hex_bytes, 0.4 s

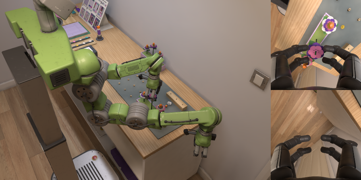R 312 1015 639, 0 100 0, 19 0 98, 24, tips 19 -20 130, 18 20 131, -18 20 130, -18 -20 130. L 105 1001 994, 0 100 0, 42 0 91, 35, tips 19 25 130, 18 -25 131, -18 -25 130, -18 25 130. Base. Camera 1180, 0 69 72, 100 0 0

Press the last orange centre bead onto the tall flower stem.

800800800800800800CFC8008008008008008008008008008008008007F97FF6FA800800800B9B800800800800800800800800800800800800800800800
